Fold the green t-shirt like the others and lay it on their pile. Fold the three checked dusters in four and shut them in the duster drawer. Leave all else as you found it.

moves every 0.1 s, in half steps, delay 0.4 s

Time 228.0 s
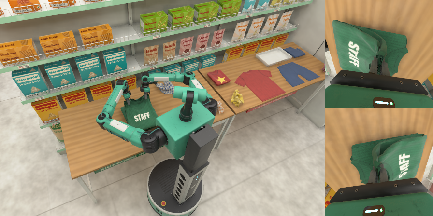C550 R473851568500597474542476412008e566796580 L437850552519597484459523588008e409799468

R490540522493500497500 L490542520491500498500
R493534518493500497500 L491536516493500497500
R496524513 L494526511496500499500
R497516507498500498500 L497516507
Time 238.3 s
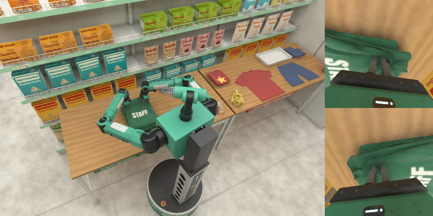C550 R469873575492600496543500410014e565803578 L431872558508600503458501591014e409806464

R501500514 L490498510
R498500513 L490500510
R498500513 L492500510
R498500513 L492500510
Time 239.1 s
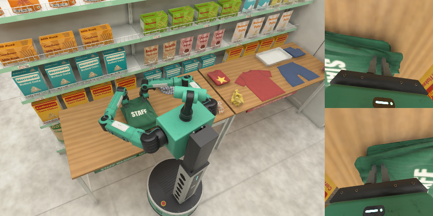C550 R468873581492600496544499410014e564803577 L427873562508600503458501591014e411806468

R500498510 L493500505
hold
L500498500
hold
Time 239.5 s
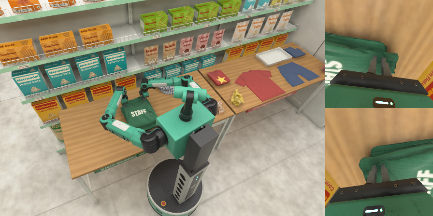C550 R467873584492600496544499410014e563803577 L425873565508600503458501591014e413806470

hold
hold
hold
R502480498 L502478498
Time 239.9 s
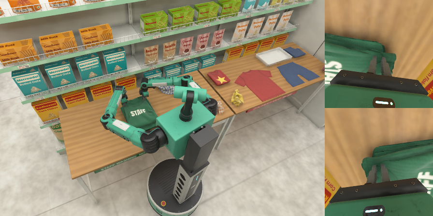C550 R467873586492600496544500410014e563803577 L424873566508600503458501591014e413806471

R504456497500500500503 L501456496500498502503
R505430497 L501430494
R509414494500502500510 L502416489500500500510
R514406487 L504410479
R520410478500500500510e515456513 L506416468500500500509
R526416466 L509422455
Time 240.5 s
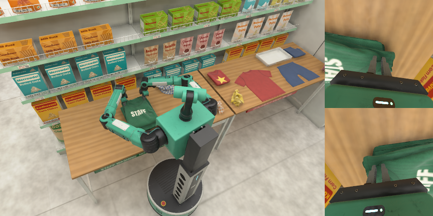C550 R467869586492600496543500410017e564801578 L424868566508600503457500590017e412804471

R534422456500500498508 L513426444500500500509
R538432447 L518434437
R543442440498500500508 L523442430500500498507
R546448436 L526448425
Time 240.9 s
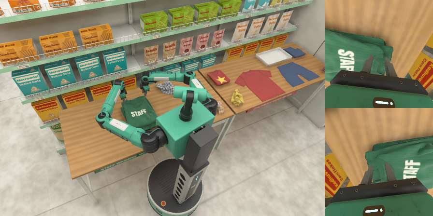C550 R470851583492600496543500410037e568792581 L424851562507600504457500590036e407796467

R546452434498500498505e524478505 L525452424498500500506
R545462438500500498500 L522460426498500500500
R540470445 L518468435
R533480459 L513478451
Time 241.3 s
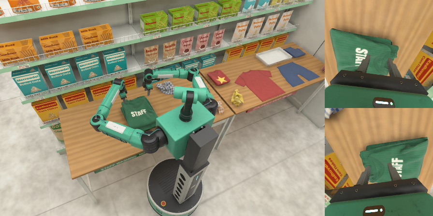C550 R478836573492600496543500410053e575786583 L428836549507600504457499590052e400791456

R523486471 L509486465
R511492485
R505496495498500500505 L503496495500500498505
hold
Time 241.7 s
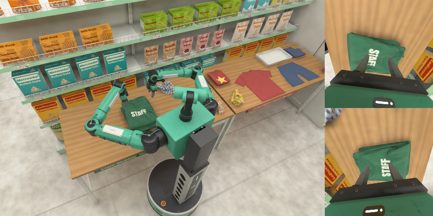C550 R486828561492600496543500410058e581782584 L432828535507600504457499590058e396788445

L502498498
R502500498500500500497 L502498498500500500497
hold
hold
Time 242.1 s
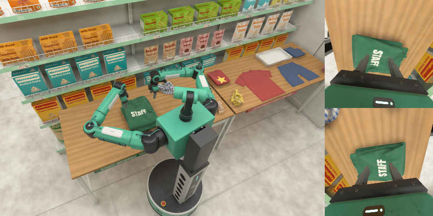C550 R490826556492600496543500410058e583782584 L433826529507600504457500590058e394788442

hold
R505510483 L512512487
R507526466500498500496 L523526473500500502496
R511544451 L529542462
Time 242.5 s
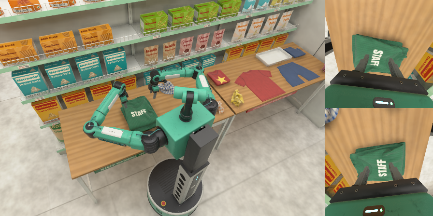C550 R490826556492600495543499410060e583782584 L433826529508600504457500590060e394788442

R513554444500500500497 L532552455500500500497
R513562442e489530496 L534562454e499524474
R511568445500500500497 L535566458500502500497
R511572453 L528570468
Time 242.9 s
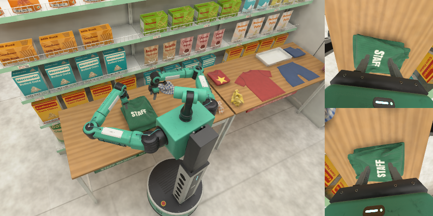C550 R490828554492600495543499410056e582783584 L434828528508600504457500590056e394789440

R511576463 L524576475
R507580476 L515580483
R504582487 L510580488
R501576494 L504574491
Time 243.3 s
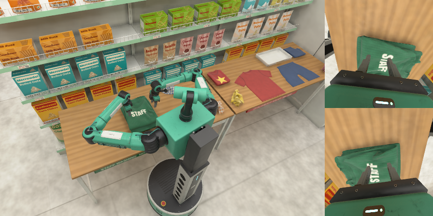C550 R493842541492600496543499410050e580790583 L442842518507600504457500590050e393794434

R502566498500500500503 L505566495500500500503
R504548499 L504548497
R504532499500500500493e501510496 L502532500500500500495
R504516499e500502498 L502514500
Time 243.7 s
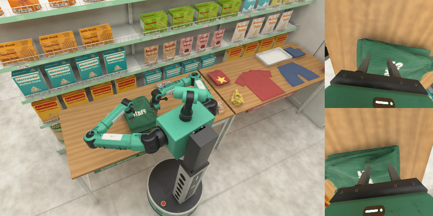C550 R494859536493600495543499410050e580800581 L445859514507600504458500591050e395803431

L502504500
hold
hold
hold
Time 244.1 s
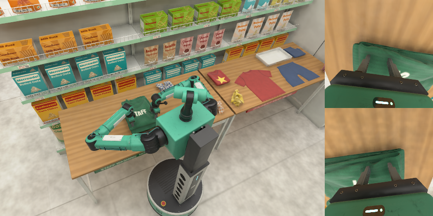C550 R494871535493600495543499410049e580806580 L445870513508600503458500591048e396807430

hold
R500500498500500500505 L502500498
R500502498500500502500 L502502498
R500502498500500502496 L501502496
R500502500 L502502498498500500500
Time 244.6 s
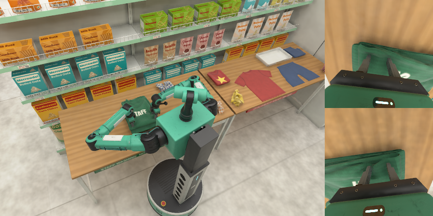C550 R494872535493600495543499410046e580806580 L445871513508600504458500591048e396808430

hold
L502502500
R502502498
L502502498
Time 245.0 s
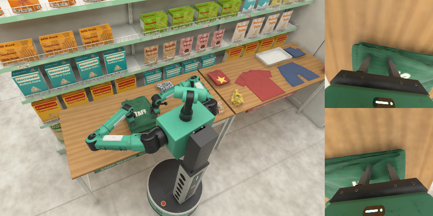C550 R494872535492600495543499410047e580806580 L445872513508600503458500591048e396808430

R502502500500500500504
hold
L502502500
R500500498500500500496
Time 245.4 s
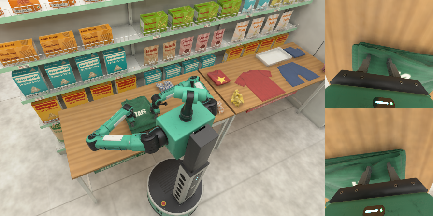C550 R494872535492600495543499410047e580806580 L445872513508600503458501591048e396808430

hold
hold
R502500500
hold
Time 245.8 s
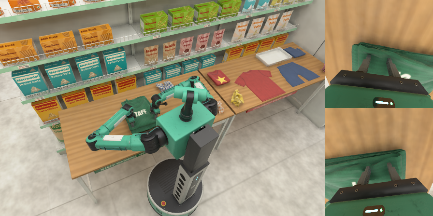C550 R494873535492600495543499410051e580806580 L445872513508600503458501591048e396808430

hold
R502500500502500500504
hold
R500500498500500500496
hold
R502490500 L500490498
R504474499 L499474496
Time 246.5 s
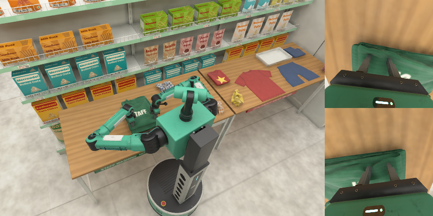C550 R494873535492600496543499410050e580806580 L445872513507600503458501591048e396808430

R504450501 L497452496502500500497
R505430503 L497432496502500498496
R504420509500500502495 L494420501500500500496
R503420516 L489418508500500500500
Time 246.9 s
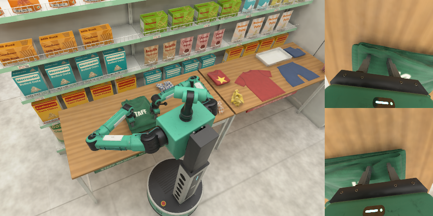C550 R494872535493600495543499410047e580806580 L445872513508600503458501591048e396808430

R501422524500500500493 L485420517500500500494
R498428531 L480426524
R495436538500500498497 L479434529500500500497
R494444540e505464507 L478444531
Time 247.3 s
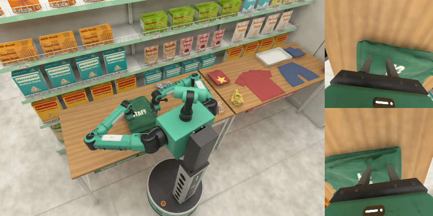C550 R494859537492600496543500410042e581800582 L444859513508600504457500591041e395803429

R495456534500500500500 L479454529e501476524
R495468525 L486468521
R497478515 L492480512
L497492505
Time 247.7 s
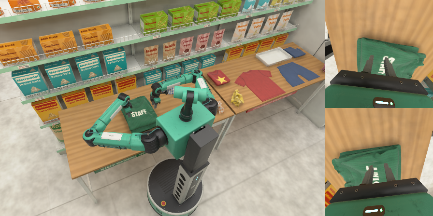C550 R493843543492600496543499410032e582792583 L440843518508600504457500591032e394796433

R500498500500500500503 L500496500500500500503
hold
R502498498500500500495 L502500498500500500497
hold
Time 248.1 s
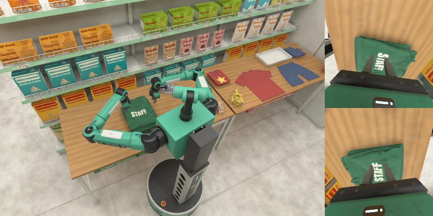C550 R492836549492600495543499410032e583786584 L436836523508600504458500591032e394793436

hold
hold
R490512500 L508510511
R478526502500500502506 L515526524500500502506
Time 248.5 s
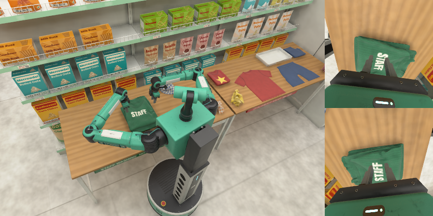C550 R492836549493600495543499410030e583786584 L436836523509600503458500591035e394792436

R467544507 L521544535
R461556508500500500505 L526554540500500500504
R463564507 L526564538
R468568504500500502503 L522568530500500502504
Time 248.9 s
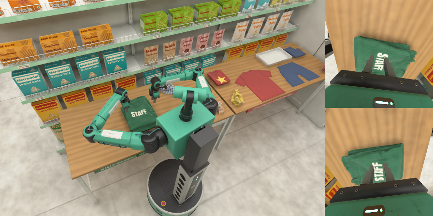C550 R492836549492600495543499410030e582787584 L436836523508600504458500591030e394793437

R480572502 L518572517
R489572498 L512572508
R496568499 L506570501502500500500
R498560498e493526493 L500560500
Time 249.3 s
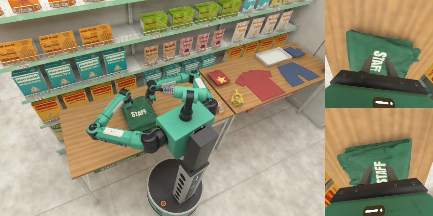C550 R483849551492600495543499410041e576793582 L441848532508600503458501591040e398799445

R500546498 L500546498e504516501
R502530498 L502530498
R504514499 L502512500
hold
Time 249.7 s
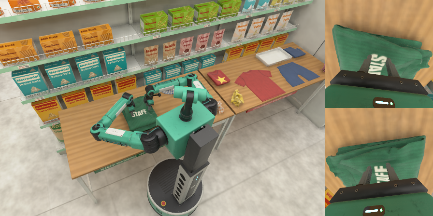C550 R480864552492600495543499410044e573801580 L444864535508600503458500591044e401806448

hold
hold
hold
R500482500500500500494 L498482500500500500493
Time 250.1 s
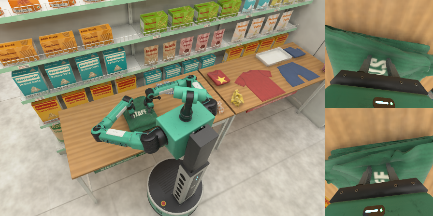C550 R479872551492600495543499410044e573804579 L443872534508600504458500591044e401809448

R499466504500500498490 L495468503500500500490
R493464518502500498490 L487464519500500500490
R484472534500500500485 L479472539500500500485
R477484549500500500500 L474484554
R473494560500500500491 L471494561500500500491
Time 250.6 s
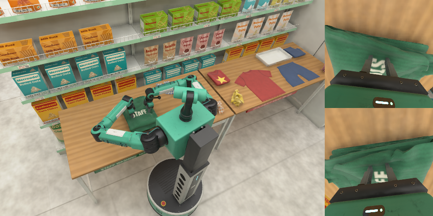C550 R479870552492600495543499410034e573804579 L443869535508600504458500591034e401808448

R470500563 L467500562
R469502561 L469502557
R479516547 L476516544
R488530533 L483528528
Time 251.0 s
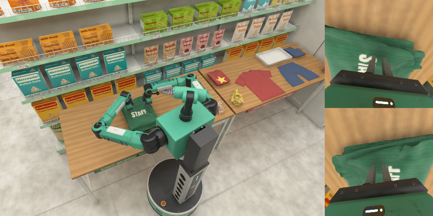C550 R475865560493600495543499410010e571801580 L438865544508600503458500591011e402806453

R495532517e486510493 L491530516
R498524509 L496524509500500502503
R500512502502500502497 L498512502500500502497
hold
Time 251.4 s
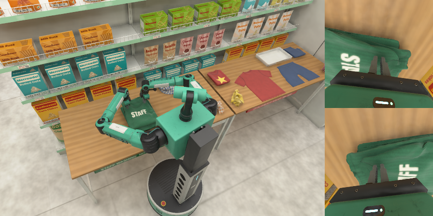C550 R470867571493600495543499410009e567801579 L432867554508600503458501591010e407806461

R502498500500500500506 L500498498
L502500498500498500504
hold
L502498500500500500500
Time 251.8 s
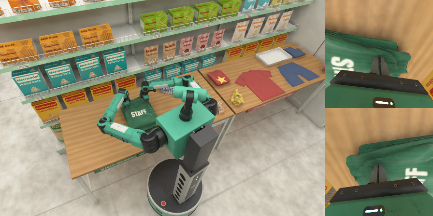C550 R469872574492600495543499410003e565803578 L431872557508600503458501591005e409807464

hold
L502498498
hold
hold
hold
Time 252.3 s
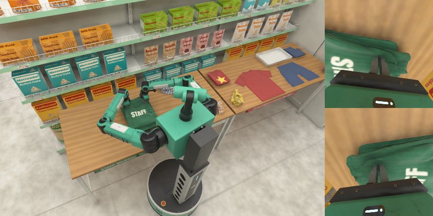C550 R469872574492600495543499410008e565803578 L431872557508600503457501590007e409807464

R504498499 L504498499
R504498501 L506498499502502500500
L506500499
R502500500
R502502500
R502502500 L502500500
R501502504 L499500504
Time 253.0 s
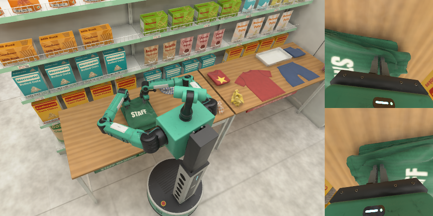C550 R469872574492600495543499410008e566803578 L431872557508600503458500591007e409807464

R498502511 L496500509
R499502515 L494500511
R499500515 L492500512
R496500513 L490500510
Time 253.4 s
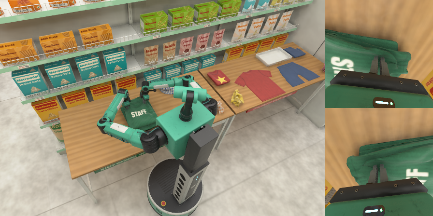C550 R469873575492600495543499410008e566803578 L431872557508600504458500591007e409808463

R497500515 L492500510
R496500513 L492500512
R496500513 L492500512
R496500513 L492500512
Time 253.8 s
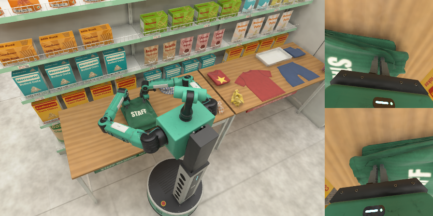C550 R469873577492600495543499410008e565803577 L430873559508600504458500591007e410807465

R499500515 L492500510
R499500515 L492500510
R496502513 L492502512
R496500513 L492500512
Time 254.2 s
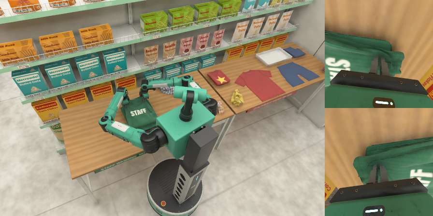C550 R468873580492600495543499410008e564803577 L428873562508600504458500591007e411807468

R499500515 L492500510
R499500515 L490500510
R498502513 L492500512
hold
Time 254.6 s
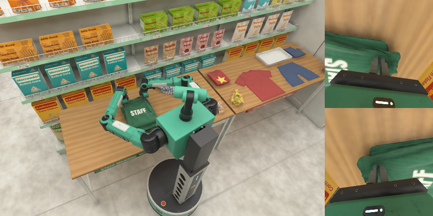C550 R467874583492600495543499410008e563803577 L426873564508600504458500591007e413807470

R500500502
hold
R500500500
L500500500
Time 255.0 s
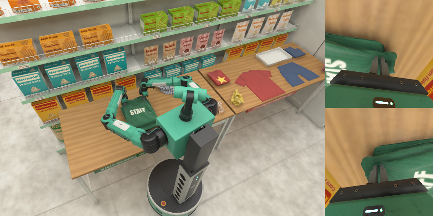C550 R467874586492600495543499410008e562803576 L424873567508600504458500591007e414807472

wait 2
R502478498 L500480498
R502456498502500500504 L500458498500500500505
R502430498 L499430496
R505414497500500502517 L500414492500500500516
R513406493500500502500 L502404487
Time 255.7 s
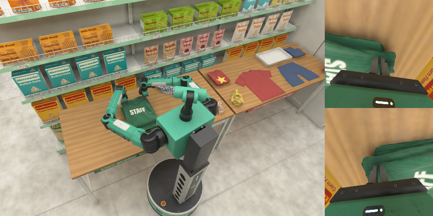C550 R466874587492600495543499410008e562803576 L424873567508600504458500591007e414807472

R518408488500500500516e513456514 L502408481500500500516
R522412485e517454513 L501412475
R527414480500500498515 L498414470500500500515
R532416477 L499416465
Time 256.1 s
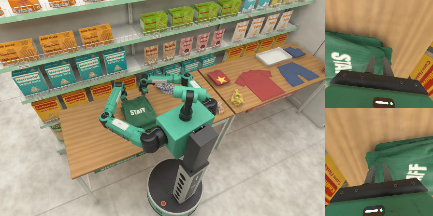C550 R467861587492600496543500410028e564797578 L423860567508600504458500591028e411801471

R538422474500500500515 L500420459498500500515
R542424473 L499422453
R544428473498500500511 L498426447500500500511
R542436473 L500436447
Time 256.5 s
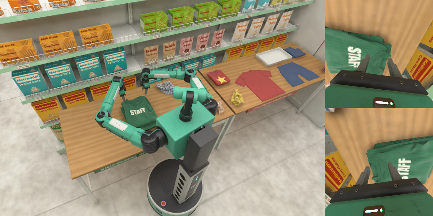C550 R471842584492600496543500410059e569788581 L423841562508600504458499591059e407793467

R540446474500500498504e525472505 L501446453500500498505
R530458478 L501460465
R521472484 L501474475498500500500
R513488491 L501488485
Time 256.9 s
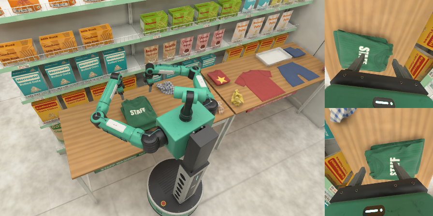C550 R479825579492600496543500410086e577781584 L423825553507600504458499591085e401786459

R505496497
hold
hold
B498499499
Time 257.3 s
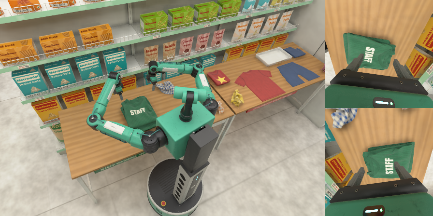C550 R486816574492600496543500410090e582777584 L422816545508600504458500591090e398783454

B492496498
L504496497 B483491496
B474486493
B466482490
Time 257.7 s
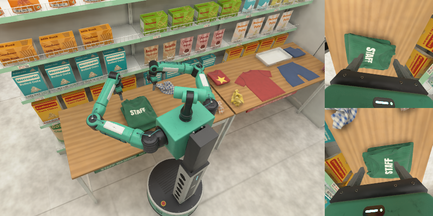C550 R486816574492600496543500410090e582777584 L422815544508600503458500591090e398783453

B458479488
B452476487
B447473486
B443470485
